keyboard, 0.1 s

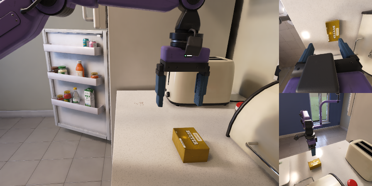R 98 156 402, 0 100 0, 99 0 11, 84. Camera 300, 1 33 94, 100 -3 0

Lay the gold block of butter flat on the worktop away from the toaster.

esc
